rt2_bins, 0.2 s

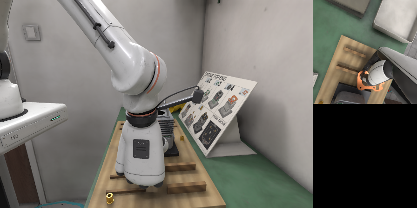R 615 -18 844, -3 73 -68, 2 -68 -73, 0, tips 22 54 176, 24 74 177, 9 61 98, -14 57 87, -30 57 79. Base. Camera 686 -410 1144, -18 94 -28, 98 18 -1

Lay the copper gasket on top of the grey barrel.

0 128 129 133 128 128 128 255 128 128 128 128 128 128 128 128 125 128 129 126 127 129 126 128 128 128
